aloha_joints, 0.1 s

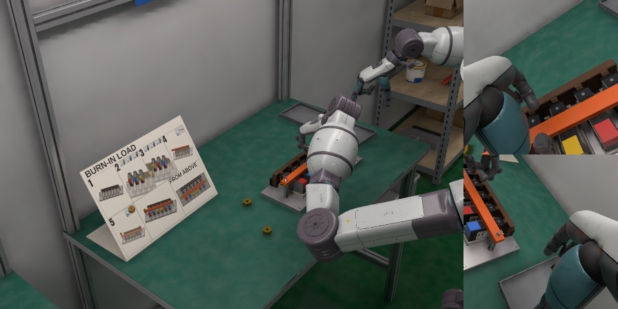R joints 129 103 -89 129 86 -62 13, 521 -476 185, 0 0 -100, 97 25 0, 72, tips 21 -5 154, 21 120 155, 9 55 92. L joints 95 12 -67 110 36 -97 63, 657 -189 101, -1 -2 -100, -95 30 0, 24, tips 24 -27 134, 25 -88 135, 9 -54 92. Torso joints 400. Base. Camera 289 1453 1176, 32 -78 -54, -93 -36 -3
[1.651, 0.215, -1.174, 1.923, 0.636, -1.690, 1.091, 0.20, 0.024, -0.027, 0.134, 0.025, -0.088, 0.135, 0.009, -0.054, 0.092, 2.245, 1.802, -1.558, 2.252, 1.506, -1.081, 0.230, 0.60, 0.021, -0.005, 0.154, 0.021, 0.120, 0.155, 0.009, 0.055, 0.092, 0.400, 0.000, 0.000, 0.000]

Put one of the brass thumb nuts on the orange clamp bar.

[1.713, 0.216, -1.178, 1.924, 0.698, -1.702, 1.114, 0.20, 0.024, -0.027, 0.133, 0.025, -0.089, 0.135, 0.009, -0.054, 0.092, 2.245, 1.802, -1.559, 2.252, 1.506, -1.080, 0.229, 0.60, 0.021, -0.005, 0.154, 0.021, 0.120, 0.155, 0.009, 0.054, 0.092, 0.401, 0.000, 0.000, 0.000]
